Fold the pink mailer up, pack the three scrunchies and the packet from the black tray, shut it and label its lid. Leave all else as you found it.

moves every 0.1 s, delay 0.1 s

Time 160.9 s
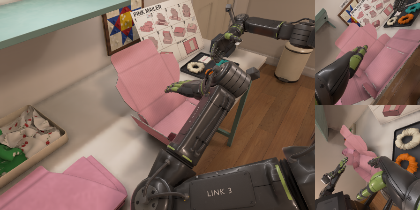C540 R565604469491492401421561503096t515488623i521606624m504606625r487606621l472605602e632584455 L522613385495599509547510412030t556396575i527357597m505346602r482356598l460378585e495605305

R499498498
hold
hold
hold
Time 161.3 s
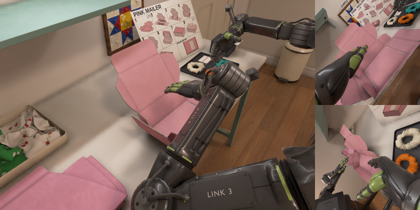C540 R564604469491492401421561503096t515488623i521606624m504606625r487606621l472605602e632584455 L521614385495599509547510412030t556396575i527357597m505346602r482356598l460378585e495605305

hold
Lt512510505i498505506m500503503
Lt523536522i497513513m499512511r501506506l501501502
Lt512565539i495528523m499526519r502512511l503503505
Lt475586544i496528520m499534518r504528520l507509511
Lt445581529m500529512l510516514
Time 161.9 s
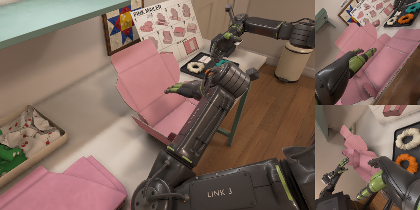C540 R564604469491492401421561503096t515488623i521606624m504606625r487606621l472605602e632584455 L521614385495599509547510412042t574417588i525366606m504355609r483359601l461378586e495605305

Lt448552510i499512506m500518505l507512510
Lt473526499m500511502r501513505
Lt488510497m500506500r501509503l502503503
Rt501500500 Lt494504498
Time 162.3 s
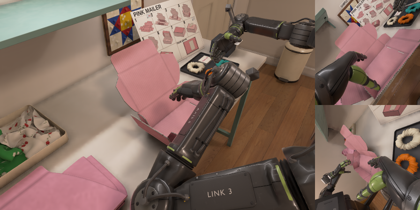C540 R564604469491492401421561503096t515488623i521606624m504606625r487606621l472605602e632584455 L521614385495599509547510412096t521508625i521394624m504391625r487387620l470393600e495605305

Rt520512503i501507497m500504500r500501500
Rt550542496i503518491m500514497r500509497l499502499 Lt498501500
Rt558571477i505530480m500534488r498521491l495506496
Rt533588458i505528478m500534485r497526486l491512490
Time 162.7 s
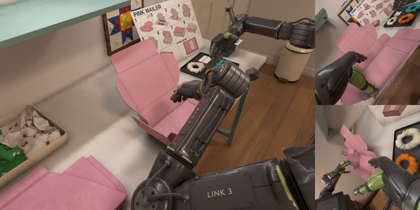C540 R564604469491492401421561503096t539501625i522614620m504612625r487609621l472605602e632584455 L521614385495599509547510412096t515512623i521396625m504394625r487393622l472397603e495605305

Rt496576456m500527483r496526482l491513488
Rt479546473m500514488l493512487
Rt480520490i500503496m500508492r498509491
Rt489507498r499504495
